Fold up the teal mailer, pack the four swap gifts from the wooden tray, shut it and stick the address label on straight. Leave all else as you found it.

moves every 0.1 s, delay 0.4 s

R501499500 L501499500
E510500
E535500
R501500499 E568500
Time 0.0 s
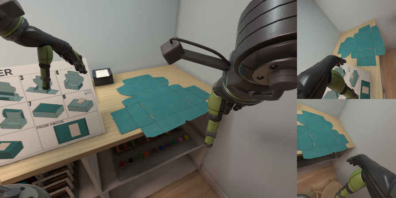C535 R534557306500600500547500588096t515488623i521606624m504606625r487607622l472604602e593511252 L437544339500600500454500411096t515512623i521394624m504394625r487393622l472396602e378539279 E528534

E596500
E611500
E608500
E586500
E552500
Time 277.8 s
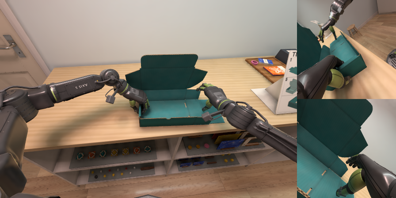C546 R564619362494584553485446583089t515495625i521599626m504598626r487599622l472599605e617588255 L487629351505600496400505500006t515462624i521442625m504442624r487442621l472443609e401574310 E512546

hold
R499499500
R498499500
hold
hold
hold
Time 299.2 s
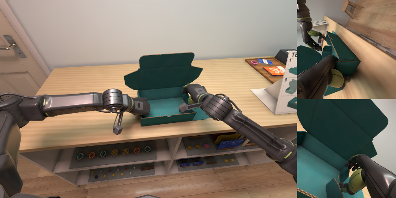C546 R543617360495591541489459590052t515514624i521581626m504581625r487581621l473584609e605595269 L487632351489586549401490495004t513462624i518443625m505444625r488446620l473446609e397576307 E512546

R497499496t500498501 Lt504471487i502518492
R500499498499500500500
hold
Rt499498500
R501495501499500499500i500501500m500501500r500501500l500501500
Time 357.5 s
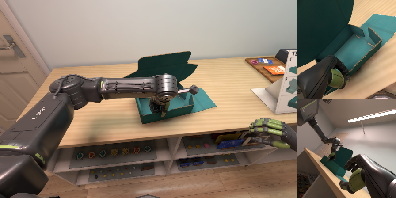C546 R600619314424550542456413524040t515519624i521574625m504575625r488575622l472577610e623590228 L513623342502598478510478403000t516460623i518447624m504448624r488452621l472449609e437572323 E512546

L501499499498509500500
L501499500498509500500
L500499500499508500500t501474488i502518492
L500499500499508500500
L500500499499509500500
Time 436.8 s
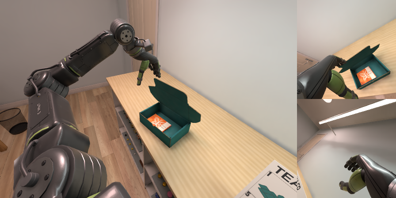C536 R624558228514543589507410542044t514517624i521577625m504577625r488577622l473580609e570544121 L499569383500600500426500433096t515512623i521396625m504394626r488393621l472399604e419556338 E549536

Lr501507473l501514459
Lr501501490l500501483
Lr501499497l501500498
Lr500500498l501500498
Lr500500498
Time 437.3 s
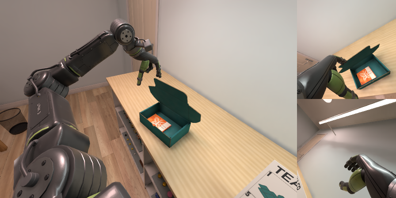C536 R624558228514543589507410542044t514517624i521577625m504577625r488577622l473580609e570544121 L499569383500600500426500433096t515512623i524395624m506394626r489459578l479461580e419556338 E549536

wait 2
B500500499
B500500494
B500500486
B500500478
B500500470
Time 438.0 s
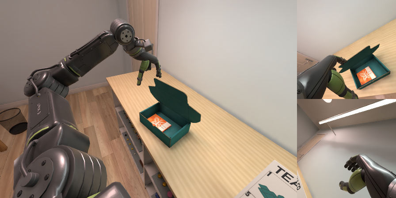C536 R624558228514543589507410542044t514517624i521577625m504577625r488577622l473580609e570544121 L499569383500600500426500433096t515512623i524394624m506394626r490460566l479461560e419556338 E549536

B501500462
B501500455
B500500449
B500500442
B501500437
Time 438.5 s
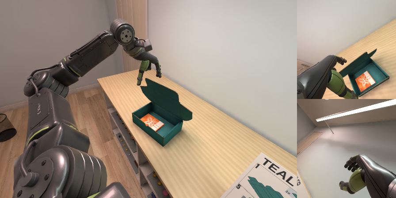C536 R624558228514543589507410542044t514517624i521577625m504577625r488577622l473580609e570544121 L499569383500600500426500433096t515512623i524394624m506394626r490460566l479461560e419556338 E549536

B501500433
B500500428
B500499424
B501499421
B501500420
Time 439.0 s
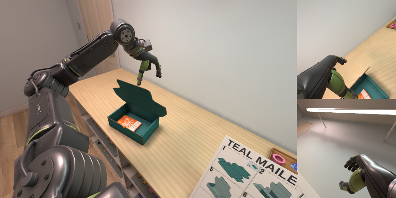C536 R624558228514543589507410542044t514517624i521577625m504577625r488577622l473580609e570544121 L499569383500600500426500433096t515512623i524394624m506394626r490460566l479461560e419556339 E549536

B501500419
B501500418
B500500419
B500500420
B501500421
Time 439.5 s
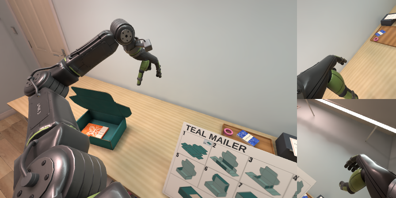C536 R624558228514543589507410542044t514517624i521577625m504577625r488577622l473580609e570544121 L499569383500600500426500433096t515512623i524394624m506394626r490460566l479461560e419556339 E549536

B501500424
B501500428
B500500432
B500499436
B501499442
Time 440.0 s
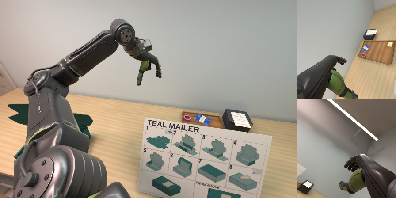C536 R624558228514543589507410542044t514517624i521577625m504577625r488577622l473580609e570544121 L499569383500600500426500433096t515512623i524394624m506394626r490460566l479461560e419556339 E549536

B501500448
B500500455
B500500462
B500500469
B500500477
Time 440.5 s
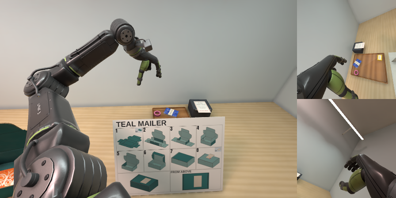C536 R624558228514543589507410542044t514517624i521577625m504577625r488577622l473580609e572544122 L499569383500600500426500433096t515512623i524394624m506394626r490460566l479461560e417556337 E549536

B500500485
B500500493
hold
hold
hold
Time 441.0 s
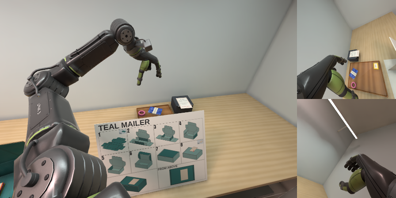C536 R624558228514543589507410542044t514517624i521577625m504577625r488577622l473580609e570544121 L499569383500600500426500433096t515512623i524394624m506394626r490460566l479461560e419556338 E549536

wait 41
L500500500
L504504504499498500500
L511514513497495499500
L520530524495490498500
L525547535493486498500
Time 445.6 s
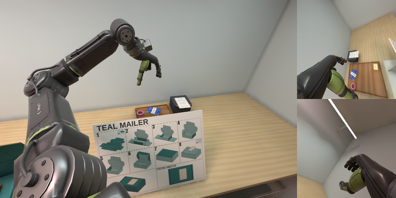C536 R624558228514543589507410542044t514517624i521577625m504577625r488577622l473580609e570544121 L499569383500600500426500433096t515512623i524394624m506394626r490460566l479461560e419556338 E549536

L526563543494482499500e528497515
L522576547496480500500
L513582546500480501500e534501515
L502582542503482502500e533503513
L494572537506485502500e530507510
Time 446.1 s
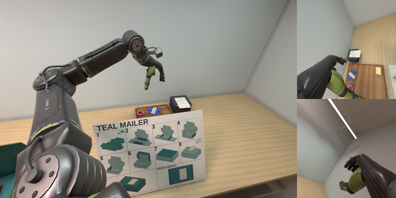C536 R624558228514543589507410542044t514517624i521577625m504577625r488577622l473580609e570544121 L505579390502600494433497426096t515512623i524394624m506394626r490460566l479461560e426555343 E549536

L490561529507489503500e527510508
L490545521507493502500
Re500499500 L492528514506496501500e514505503
L495513506
L499501502
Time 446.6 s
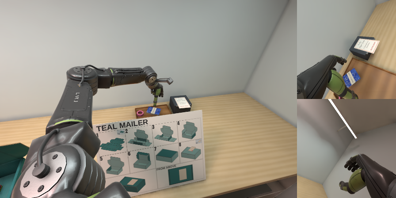C536 R624558228514543589507410542044t514517624i521577625m504577625r488577622l473580609e570544120 L512621414503600491462493408096t515512623i524394624m506394626r490460566l479461560e443556350 E549536

hold
L499499499
hold
hold
hold
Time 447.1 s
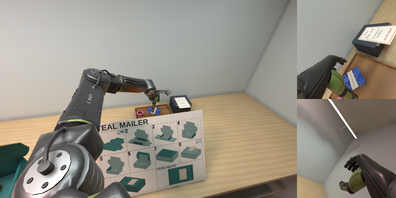C536 R624558228514543589507410542044t514517624i521577625m504577625r488577622l473580609e570543120 L509639423500600500471500404096t515512623i524394624m506394626r490460566l479461560e450559351 E549536

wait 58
L500503499t500496502i500504501m500505500
L501508499t500491502i500508501
L501509499
L501508499t500493501i500505500m501509500
L501508498t500496500i500505500m501504500
L501507498t500497500i500505500m500504500
L500507498t500501500i500501500
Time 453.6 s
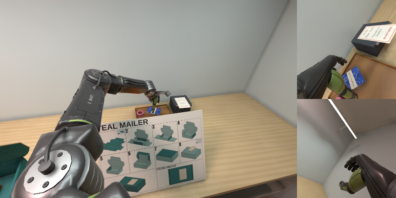C536 R624558228514543589507410542044t514517624i521577625m504577625r488577622l473580609e570543121 L509641423500600500471500404096t515509624i523399625m506397626r490460566l479461560e451560352 E549536

L500507499t500495501i500502501m500504500r500500499l500500499
L500507499t500498500i500501500r500499500l500499500
L500506499t500496500i500504500m500502500r500500499l500500499
L499505499t500491500i500506500m500504500r500500497l500500498
L499505499t500502500i500499500m500500499r500501500l501500500
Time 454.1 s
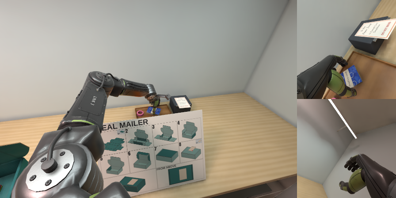C536 R624558228514543589507410542044t514517624i521577625m504577625r488577622l473580609e570543121 L510646422500600500471500404081t515501625i523407625m506404626r490460566l479461560e453562352 E549536

Lt500503500r500500501l500500501
Lt500505499m500498500
Lt500502499
Lt500499500i500501500m500502501
Lt500496500i500504500m500504501
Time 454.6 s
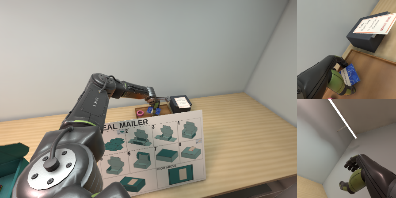C536 R624558228514543589507410542044t514517624i521577625m504577625r488577622l473580609e570543121 L510649422500600500471500404069t515494625i523411626m506408626r490460564l479461558e454564352 E549536

L499500500i500501500m500503500
Lt500491500i500503500m500505499r500500497l501499498
L499501499t500486500i500506500m500508499
Lt501483499i500509500m500510499r500500497l501500497
Lt501482499i500509500m500509500r500500497l501500498
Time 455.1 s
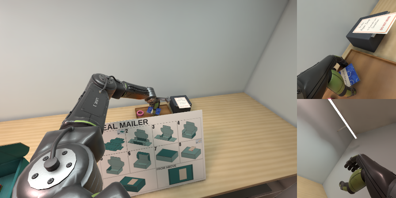C536 R624558228514543589507410542044t514517624i521577625m504577625r488577622l473580609e570544121 L510650422500600500471500404074t515498625i523409626m506408625r490460566l478461560e454564352 E549536

Lt501483498i500509499m500510499l500500498
Lr500500497l500500498
Li499509500r500500497l500500498
Li499508500l500499498
Lt501482498r500499497l500499498
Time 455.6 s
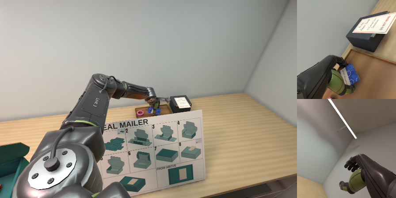C536 R624558228514543589507410542044t514517624i521577625m504577625r488577622l473580609e570544121 L510650422500600500471500404060t515489625i524415626m506415625r490460562l479460556e454564353 E549536

hold
Ll500499498
L499500500
L499498500r499499499
L499495500
L499493499
L499491498r500498499
L499488497
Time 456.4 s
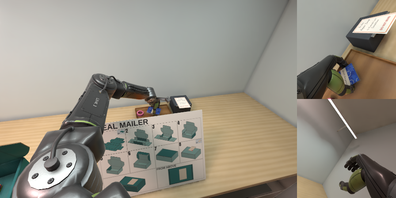C536 R624558228514543589507410542044t514517624i521577625m504577625r488577622l473580609e570544121 L510650422500600500471500404059t515490624i523416625m507416625r490459557l478459552e454564352 E549536

L500486496
L499485494
L499484493
L499489495
hold
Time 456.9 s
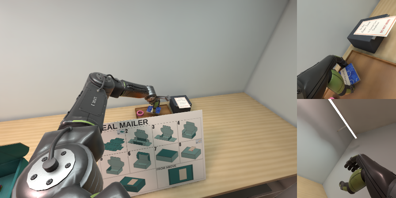C536 R624558228514543589507410542044t514517624i521577625m504577625r488577622l473580609e570543120 L510646422500600500471500404059t516490624i523416625m507416625r490457556l478458551e452563352 E549536

hold
hold
hold
hold
hold
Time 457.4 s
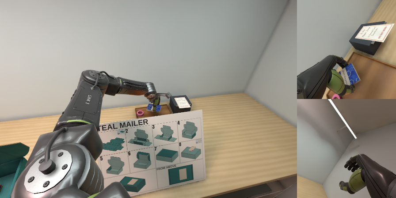C536 R624558228514543589507410542044t514517624i521577625m504577625r488577622l473580609e570544121 L510641420500600500471500404059t516490624i523416625m507416625r490457556l478458551e449560351 E549536

L500498499
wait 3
L497487489500502500500
L495474479500504500500t499483498
L495467476500505500500
L496467476500506500500
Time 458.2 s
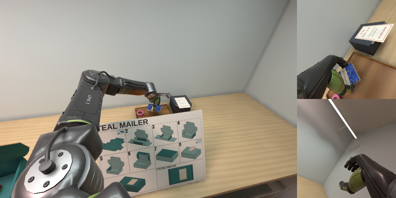C536 R624558228514543589507410542044t514517624i521577625m504577625r488577622l473580609e570543121 L510641419500600500471500404059t516490624i523416625m507416625r490457556l478458551e449560351 E549536

L496468477500507500500
L495468477500509500500
L495467477499509500500t502483499
L494467478499509500500
L495466480500510500500
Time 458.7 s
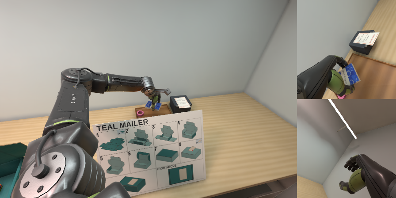C536 R624557228514543589507410542044t514517624i521577625m504577625r488577622l473580609e570543121 L508627409500600500463500407059t514490624i523416625m507416625r490457556l478458551e437557348 E549536

L495466483500509500500
L496467486499508501500
L497467488499508501500
L499469490500507500500
L499470492500507500500
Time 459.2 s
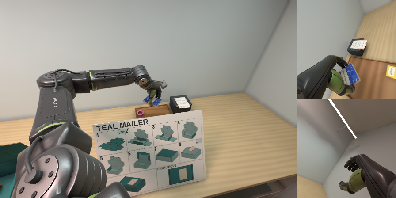C536 R624558228514543589507410542044t514517624i521577625m504577625r488577622l473580609e570544121 L506611398500600501449501414059t515490625i523416625m507416625r490457556l478458551e425557342 E549536

L498470493499507500500
L497470492499506500500
L497470490500506500500
L496472488500506500500
L494474486500505500500
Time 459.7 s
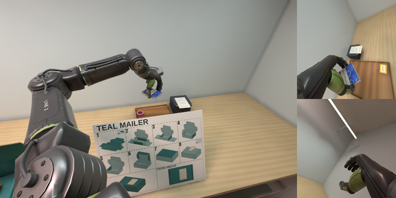C536 R624558228514543589507410542044t514517624i521577625m504577625r488577622l473580609e570544121 L504594392500600501437500422059t515490625i523416625m507416625r490457556l478458551e421557340 E549536

L493474485500505500500
L492474485500505500500
L491476485499505500500
L494485490
hold
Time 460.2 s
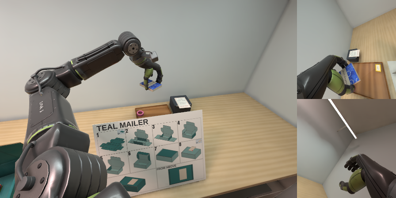C536 R624558228514543589507410542044t514517624i521577625m504577625r488577622l473580609e570544121 L502577386500600500428500431059t515490625i523416625m507416625r490457556l478458551e420556339 E549536

hold
hold
hold
hold
L500499500
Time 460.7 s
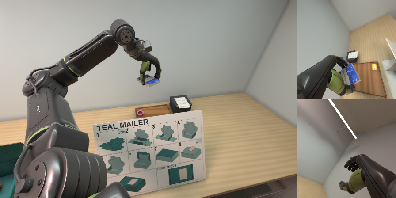C536 R624558228514543589507410542044t514517624i521577625m504577625r488577622l473580609e570544121 L499570381500600500424500435059t515490625i523416625m507416625r490457556l478458551e419555338 E549536

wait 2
L500499500
B500500503
B500500511
B500500519
B500500527
B500500534
B500500542
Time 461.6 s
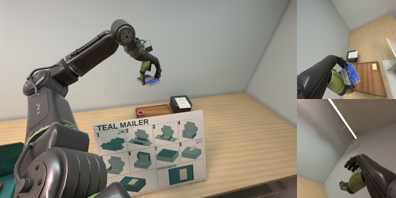C536 R624558228514543589507410542044t514517624i521577625m504577625r488577622l473580609e569544120 L499570381500600500424500435059t515490625i523416625m507416625r490457556l478458551e419555339 E549536

B500500548
B500500554
B500500560
B500500565
B500500569
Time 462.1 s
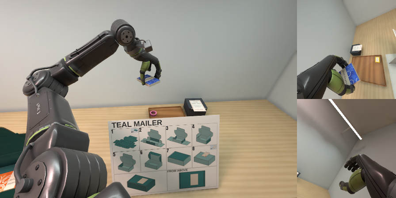C536 R624558228514543589507410542044t514517624i521577625m504577625r488577622l473580609e570544121 L499570381500600500424500435059t515490625i523416625m507416625r490457556l478458551e419555338 E549536

B500500574
B500500577
B500500580
B500500581
B500500581
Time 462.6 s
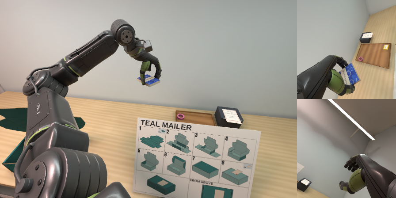C536 R624558228514543589507410542044t514517624i521577625m504577625r488577622l473580609e570544121 L499570381500600500424500435059t515490625i523416625m507416625r490457556l478458551e419555338 E549536

B500500582
B500500581
B500500580
B500500578
B500500574
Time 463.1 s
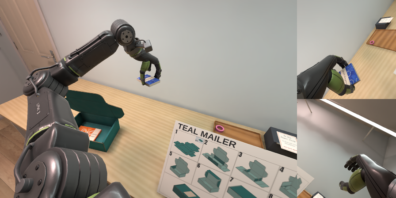C536 R624558228514543589507410542044t514517624i521577625m504577625r488577622l473580609e567544118 L499570381500600500424500435059t515489625i523416625m507416625r490457556l478458551e422555340 E549536

B500500571
B500500567
B500500562
B500500556
B500500550
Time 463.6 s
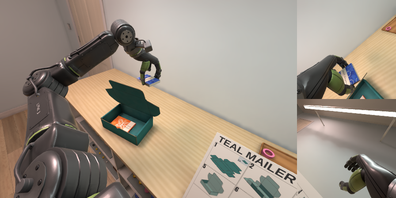C536 R624558228514543589507410542044t514517624i521577625m504577625r488577622l473580609e567544119 L499570381500600500424500435059t515489625i523416625m507416625r490457556l478458551e422555340 E549536

B500500544
B500500537
B500500530
B500500522
B500500514
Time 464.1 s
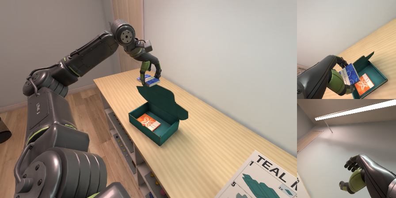C536 R624558228514543589507410542044t514517624i521577625m504577625r488577622l473580609e568544119 L499570381500600500424500435059t515489625i523416625m507416625r490457556l478458551e421555339 E549536

B500500507
hold
hold
L501518500
L502537500
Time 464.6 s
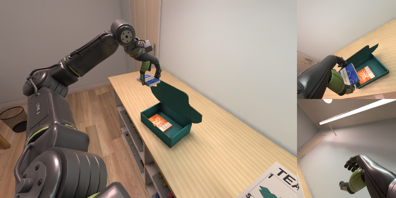C536 R624558228514543589507410542044t514517624i521577625m504577625r488577622l473580609e570544121 L499570381500600500424500435059t515489625i523416625m507416625r490457556l478458551e419555338 E549536

L503543501
L504540502
L505537502500501500500
L506534503
L507532503
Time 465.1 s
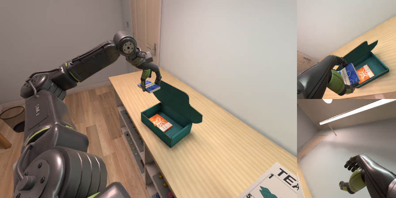C536 R624558228514543589507410542044t514517624i521577625m504577625r488577622l473580609e570544121 L500580382500600500424500435059t515489625i523416625m507416625r490457556l478458551e417557337 E549536

L508531503
L509529504
L510528505t502483498m499510498
L511528506
L511529507
